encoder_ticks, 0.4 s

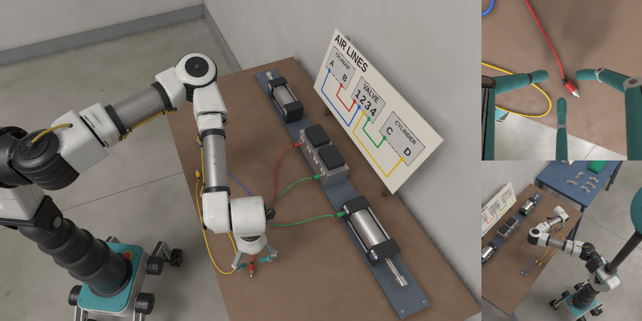R joints 96 41 105 127 99 73 168, -19 -648 42, 0 0 -100, -92 -40 0, 45, tips 0 -29 200, 25 15 200, -25 14 200. Torso joints 399. Base. Camera -312 -689 968, 56 10 -82, 11 -99 -4
3135,2518,3244,3490,3172,2883,3956,45,0,-29,200,25,15,200,-25,14,200,399,0,0,2048

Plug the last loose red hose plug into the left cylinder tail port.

3124,2536,3301,3478,3207,2847,3935,31,0,-21,199,17,10,198,-16,9,198,399,0,0,2048
